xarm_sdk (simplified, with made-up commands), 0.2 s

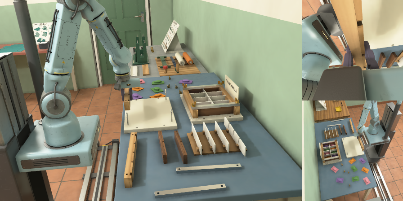R 323 157 118, 0 -4 -100, 100 0 0, 23. Base. Camera 409 -1046 603, 3 92 -39, 100 -6 -7
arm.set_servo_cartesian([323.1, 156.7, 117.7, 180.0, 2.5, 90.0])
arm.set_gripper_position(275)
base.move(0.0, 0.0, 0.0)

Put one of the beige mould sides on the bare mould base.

arm.set_servo_cartesian([323.3, 141.3, 117.7, 180.0, 3.0, 90.1])
arm.set_gripper_position(0)
base.move(0.0, 0.1, 0.0)
